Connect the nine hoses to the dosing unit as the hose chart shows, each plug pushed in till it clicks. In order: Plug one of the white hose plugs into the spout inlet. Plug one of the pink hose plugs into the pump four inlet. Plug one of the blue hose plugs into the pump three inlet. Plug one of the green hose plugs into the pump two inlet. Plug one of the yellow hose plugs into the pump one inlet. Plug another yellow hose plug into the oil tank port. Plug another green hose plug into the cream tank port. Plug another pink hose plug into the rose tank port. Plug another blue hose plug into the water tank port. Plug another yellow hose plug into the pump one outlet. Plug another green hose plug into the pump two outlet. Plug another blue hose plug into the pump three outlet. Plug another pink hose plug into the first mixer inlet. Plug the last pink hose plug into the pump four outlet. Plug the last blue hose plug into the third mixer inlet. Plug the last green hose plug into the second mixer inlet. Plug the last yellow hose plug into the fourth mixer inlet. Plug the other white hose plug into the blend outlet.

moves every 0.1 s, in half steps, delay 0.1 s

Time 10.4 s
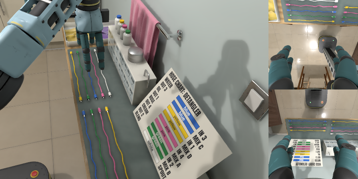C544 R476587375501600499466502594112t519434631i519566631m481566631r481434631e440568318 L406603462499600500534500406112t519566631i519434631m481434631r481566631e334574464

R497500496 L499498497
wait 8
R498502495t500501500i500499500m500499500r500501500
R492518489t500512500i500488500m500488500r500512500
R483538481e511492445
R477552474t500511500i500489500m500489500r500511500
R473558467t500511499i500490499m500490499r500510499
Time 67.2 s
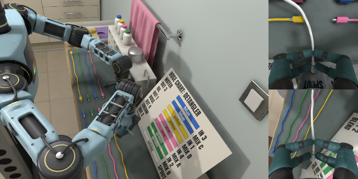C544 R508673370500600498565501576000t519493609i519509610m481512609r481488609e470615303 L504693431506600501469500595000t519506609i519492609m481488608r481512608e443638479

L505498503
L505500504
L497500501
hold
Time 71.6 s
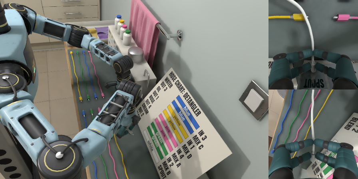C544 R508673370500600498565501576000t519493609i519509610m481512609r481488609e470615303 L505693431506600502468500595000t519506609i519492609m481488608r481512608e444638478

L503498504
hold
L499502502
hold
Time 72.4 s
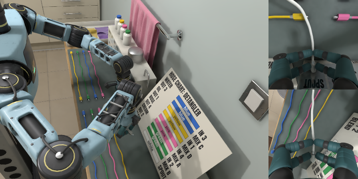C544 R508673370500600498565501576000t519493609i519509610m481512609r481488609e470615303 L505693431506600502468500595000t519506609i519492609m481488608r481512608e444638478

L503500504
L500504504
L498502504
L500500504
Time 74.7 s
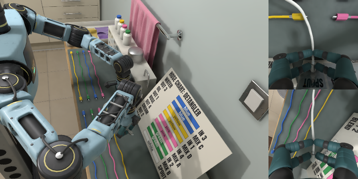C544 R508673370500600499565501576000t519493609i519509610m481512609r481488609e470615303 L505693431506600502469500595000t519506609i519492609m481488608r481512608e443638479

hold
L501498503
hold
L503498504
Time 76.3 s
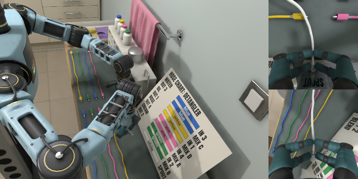C544 R508673370500600498565501576000t519493609i519509610m481512609r481488609e470615303 L506692431506600502469500595000t519506609i519492609m481488608r481512608e444637478

L503500504
hold
L502500501
L500500500
hold
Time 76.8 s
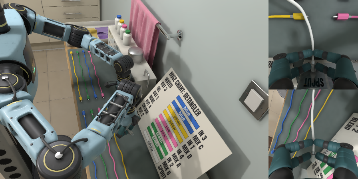C544 R508673370500600499565501576000t519493609i519509610m481512609r481488609e470615303 L506692431506600502469500595000t519506609i519492609m481488608r481512608e444637478

L501500503
hold
L503500504
hold
L502502501
L499502502
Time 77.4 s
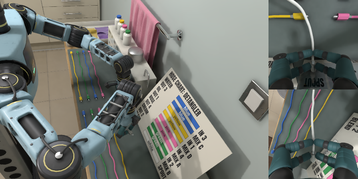C544 R508673370500600499565501576000t519493609i519509610m481512609r481488609e470615303 L506693431506600502469500595000t519506609i519492609m481488608r481512608e444637478

L499500502
L501500503
hold
L503498504
L503500504
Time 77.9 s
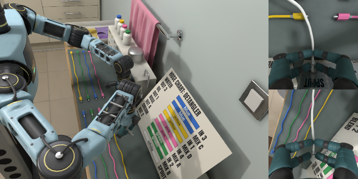C544 R508673370500600499565501576000t519493609i519509610m481512609r481488609e470615303 L506693431506600502468500595000t519506609i519492609m481488608r481512608e444638478

L499504502
L499502502
L501502503
L501500503
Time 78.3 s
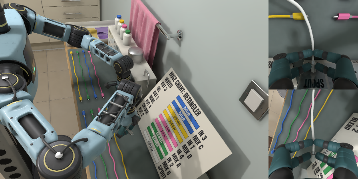C544 R508673370500600498565501576000t519493609i519509610m481512609r481488609e470615303 L506693431506600502468500595000t519506609i519492609m481488608r481512608e444638478

L503500504
hold
L500500504
L498502504
hold
L501502503
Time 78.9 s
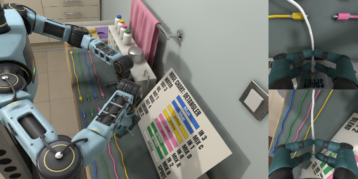C544 R508673370500600499565501576000t519493609i519509610m481512609r481488609e470615303 L506693431506600502469500595000t519506609i519492609m481488608r481512608e443638478

L501500503
L503498504
L503500504
L500502504
L497500505
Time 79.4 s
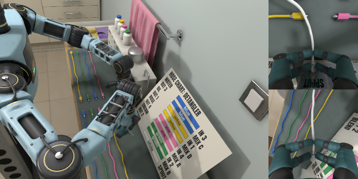C544 R508673370500600499565501576000t519493609i519509610m481512609r481488609e470615303 L506693431506600502469500595000t519506609i519492609m481488608r481512608e444638478

L499498506
L500498504
hold
L503500504
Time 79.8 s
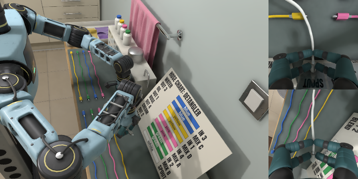C544 R508673370500600499565501576000t519493609i519508610m481512609r481488609e470615303 L506693431506600502469500595000t519506609i519492609m481488608r481512608e443638479

L502500505
L499498506
L498498504
hold
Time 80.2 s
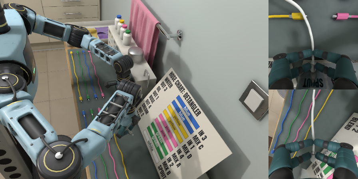C544 R508673370500600499565501576000t519493609i519508610m481512609r481488609e470615303 L506693431506600502469500595000t519506609i519492609m481488608r481512608e443638479

L501500503
L503498504
hold
hold
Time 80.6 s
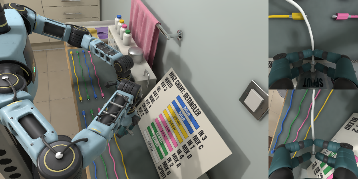C544 R508673370500600499565501576000t519493609i519508610m481512609r481488609e470615303 L506693431506600502469500595000t519506609i519492609m481488608r481512608e443638479

L501500503
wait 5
L499500502
L497502501
L499500502
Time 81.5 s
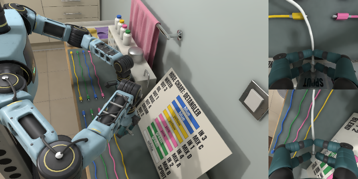C544 R508673370500600499565501576000t519493609i519508610m481512609r481488609e470615303 L506693431506600502469500595000t519506609i519492609m481488608r481512608e443638478

L501500503
hold
L503500504
hold
L502500501
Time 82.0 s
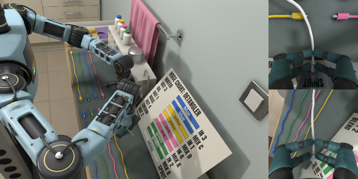C544 R508673370500600499565501576000t519493609i519508610m481512609r481488609e470615303 L506693431506600502469500595000t519506609i519492609m481488608r481512608e443638478

L499500502
hold
L500500504
hold
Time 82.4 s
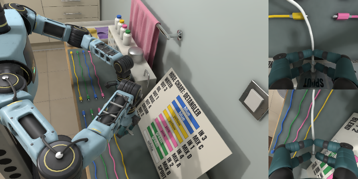C544 R508673370500600498565501576000t519493609i519508610m481512609r481488609e470615303 L506693431506600502469500595000t519506609i519492609m481488608r481512608e443638478

L502498505
L503500504
L499500502
hold
L500500504
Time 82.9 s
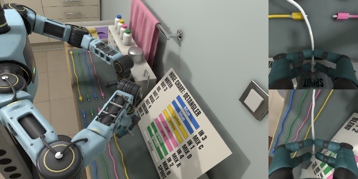C544 R508673370500600499565501576000t519493609i519508610m481512609r481488609e470615303 L506693431506600502469500595000t519506609i519492609m481488608r481512608e444638478

hold
L503500504
L505500504
L503500504
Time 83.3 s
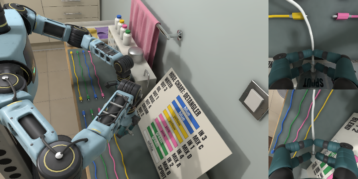C544 R508673370500600499565501576000t519493609i519508610m481512609r481488609e470615303 L506693431506600502469500595000t519506609i519492609m481488608r481512608e443638478

L501500503
hold
hold
hold
hold
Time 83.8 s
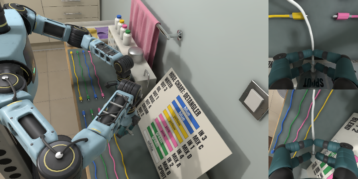C544 R508673370500600498565501576000t519493609i519508610m481512609r481488609e470615303 L506693431506600502469500595000t519506609i519492609m481488608r481512608e443638478

hold
L498500504
L497502501
L499502502
L501500503
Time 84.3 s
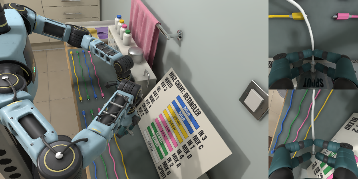C544 R508673370500600499565501576000t519493609i519508610m481512609r481488609e470615303 L506693431506600502469500595000t519506609i519492609m481488608r481512608e443638478

hold
L503498504
L503500504
L499500502
hold
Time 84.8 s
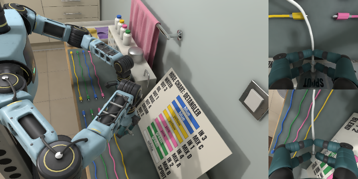C544 R508673370500600499565501576000t519493609i519508610m481512609r481488609e470615303 L506693431506600502469500595000t519506609i519492609m481488608r481512608e444638478

hold
L501500503
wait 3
Lt500494495i500509494m500507495r500493495
Lt500493495i500511493m500509494r500491494
Lt500493494i500511492
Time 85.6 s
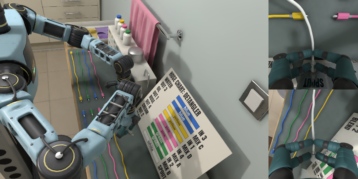C544 R508673370500600499565501576000t519493609i519508610m481512609r481488609e470615303 L506693431506600502469500595000t519506609i519492609m481489608r481511608e443638478

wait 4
L503500504
hold
hold
L505500504
hold
L505500504
L505500504
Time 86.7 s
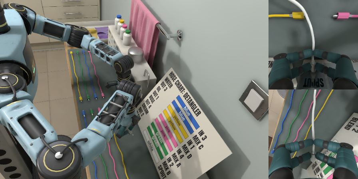C544 R508673370500600499565501576000t519493609i519508610m481512609r481488609e470615303 L506693431506600502469500595000t519506609i519492609m481489608r481511608e444638478

L505500504
L506500505
hold
hold
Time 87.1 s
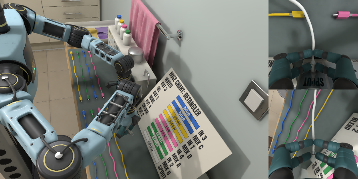C544 R508673370500600499565501576000t519493609i519508610m481512609r481488609e470615303 L507693431506600502469500595000t519506609i519492609m481489608r481511608e444638478

L505500504
L505500504
hold
L506500505
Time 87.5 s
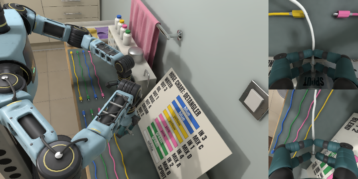C544 R508673370500600499565501576000t519493609i519508610m481512609r481488609e470615303 L507693432506600502469500595000t519506609i519492609m481489608r481511608e444637478

hold
hold
L506502505
L508502506
L499500502500500500500
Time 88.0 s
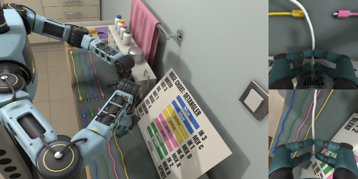C544 R508672370500600499565501576000t519493609i519508610m481512609r481488609e470615303 L507693432506600502469500595000t519506609i519492609m481489608r481511608e444637477

hold
L499502502499500502500t500493495i500509493m500508495
Lt500495497i500507496m500505497r500495497
Lt500496497i500505497m500504498r500496498
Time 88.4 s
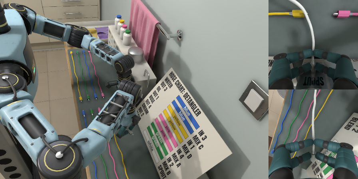C544 R508673370500600498565501576000t519493609i519508610m481512609r481488609e470615303 L507693432507600502469501595000t519506609i519492609m481489608r481511608e444638478

L501500503i500506496
Lt500495496i500507495m500505497r500494497
Lm500506497
L499502502t500494496i500508494m500506496r500493496
L497500501i500509494m500507496
Lt500493495i500509493m500508495r500492495
L497500501i500510493
Li500509494m500507496
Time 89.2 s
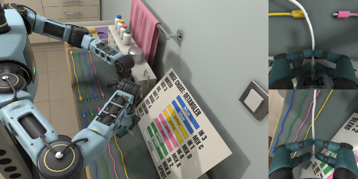C544 R508673370500600498565501576000t519493609i519508610m481512609r481488609e470615303 L507693431506600501469501595000t519506610i519492609m481489608r481512608e444638478

L496502500t500496497i500505496m500503498r500496498
Li500504497m500503499r500497499
hold
Li500506496m500504498r500496498
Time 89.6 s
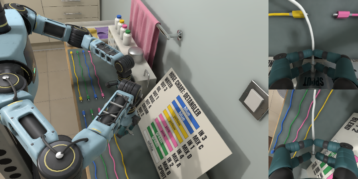C544 R508673370500600498565501576000t519493609i519508609m481512609r481488609e470615303 L507693432506600501469501595000t519506610i519492609m481488608r481512608e444638478

Lr500495497
L497500501i500507496m500505497
Lt500495496i500507495m500506497r500494496
Li500508494m500506496
Lt500494496m500507496r500493496
Lt500494495i500509493r500492495
Lt500495496i500507495m500506497r500494497
Lt500497498i500505497m500503499r500497499
hold
L496500500t500496497
Li500506496m500504498r500496498
L494500499m500505497r500495497
Lt500495496i500507495r500494496
Li500508495m500506496
Li500507495m500505497
Lt500496498i500505497m500503499r500497499
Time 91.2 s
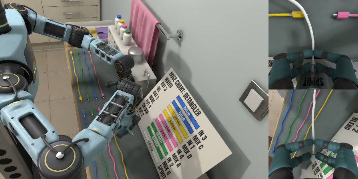C544 R508673370500600498565501576000t519493609i519508609m481512609r481488609e470615303 L506693431506600501469501595000t519506610i519492610m481489608r481512608e444638478

hold
hold
Lt500496497
Lr500496498
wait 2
L496502500m500503498
L497502501t500501498i500500498m500500499r500500499
Lt500509499i500493499m500495500r500505500
Lt500513499i500489499m500492501r500508501
Lt500512500i500489500m500492501r500508501
Lt500506500i500493500m500495501r500505501
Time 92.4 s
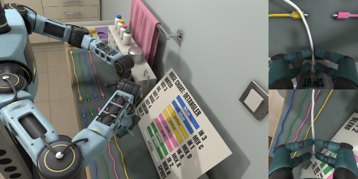C544 R508673370500600498565501576000t519493609i519508609m481512609r481488609e470615303 L506693431506600501469501595011t519514609i519487609m481485608r481515608e444638478

Li500497500r500502500
hold
hold
L497498501
L497494501
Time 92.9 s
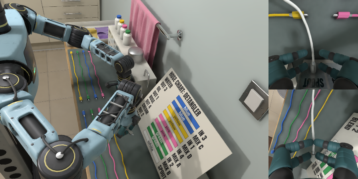C544 R508673370500600498565501576000t519493609i519508609m481512609r481488609e470615303 L506693431506600501469501595024t519520609i519480609m481480609r481520609e444638478

R498498499 L497486501
R501500498 L496480500
R502500496 L494476499
R502502496 L493474501
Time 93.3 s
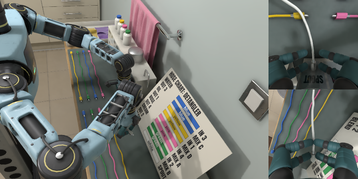C544 R509673369500600499565501576000t519493609i519508609m481512609r481488609e470615303 L506691431506600501469501595024t519520609i519480609m481480609r481520609e444637478

R503502495 L493474501
R503504495500502500500 L490472502500498500500
R505506494500504500500 L486472502499496502500
R509508491500510500500 L476468504501494503500
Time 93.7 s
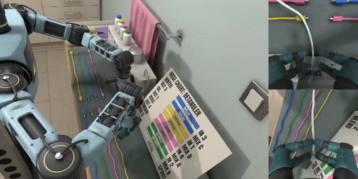C544 R509673368500600499565501576000t519493609i519508609m481512609r481488609e470615302 L505686431506600501468501595024t519520609i519480609m481480609r481520609e444636479

R512510488500514500500 L468464507501490503500
R514514485500518500500 L461462512501488503500
R514516485500522500500 L455464516499484502500
R514516485500524500500 L452470521499482502500
